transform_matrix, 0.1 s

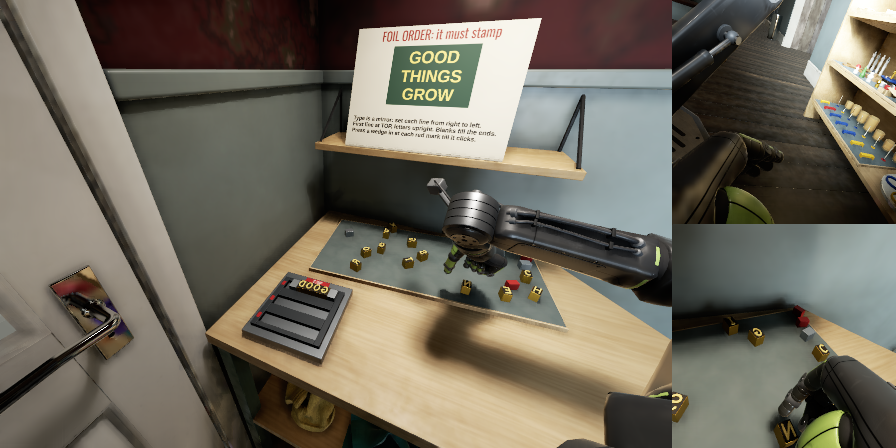R 377 -474 931, 33 -3 -94, -12 -99 -1, 21, tips 15 21 125, 15 72 126, 6 43 74, -10 40 66, -22 39 59. L -62 380 401, -65 52 -56, 66 75 -6, 96, tips 15 12 123, 21 -106 124, 4 -106 125, -13 -107 122, -28 -104 102. Base. Head -26 31. Camera 101 -41 1297, 77 -38 -51, -44 -90 0
right matrix: 0.937 -0.119 0.329 0.377 -0.116 -0.993 -0.030 -0.474 0.330 -0.010 -0.944 0.931; gripper: 0.021; thumb: 0.015 0.021 0.125; index: 0.015 0.072 0.126; middle: 0.006 0.043 0.074; ring: -0.010 0.040 0.066; little: -0.022 0.039 0.059
left matrix: -0.390 0.657 -0.646 -0.062 0.412 0.752 0.516 0.380 0.824 -0.065 -0.563 0.401; gripper: 0.096; thumb: 0.015 0.012 0.123; index: 0.021 -0.106 0.124; middle: 0.004 -0.106 0.125; ring: -0.013 -0.107 0.122; little: -0.028 -0.104 0.102
base: 0.000 0.000 0.000
head: -0.452 0.535

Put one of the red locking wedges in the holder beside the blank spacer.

right matrix: 0.902 -0.273 0.334 0.352 -0.258 -0.962 -0.088 -0.528 0.346 -0.007 -0.938 0.928; index: 0.015 0.071 0.126; ring: -0.010 0.040 0.065; little: -0.021 0.040 0.059
left matrix: -0.390 0.657 -0.646 -0.062 0.413 0.751 0.515 0.380 0.823 -0.066 -0.564 0.401
